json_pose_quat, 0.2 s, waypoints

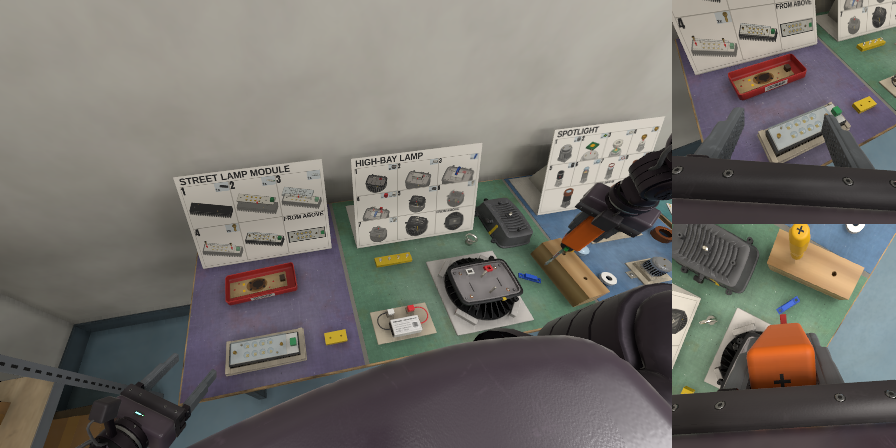R 256 -710 285, 8 -21 -97, -93 -36 0, 42. L 321 193 211, 65 -57 -50, -66 -75 0, 77. Base. Head -22 53. Camera 121 -30 816, 56 -22 -80, -37 -93 0
{"right": {"position": [0.256, -0.710, 0.285], "rotation": [0.066, 0.820, -0.560, 0.095], "gripper": 0.042}, "left": {"position": [0.321, 0.193, 0.211], "rotation": [0.177, 0.812, -0.306, 0.465], "gripper": 0.077}, "base": [0.000, 0.000, 0.000], "head": [-0.384, 0.925]}

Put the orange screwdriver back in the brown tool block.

{"right": {"position": [0.232, -0.757, 0.286], "rotation": [0.076, 0.776, -0.619, 0.092], "gripper": 0.032}, "left": {"rotation": [0.179, 0.810, -0.306, 0.466]}, "head": [-0.382, 0.923]}
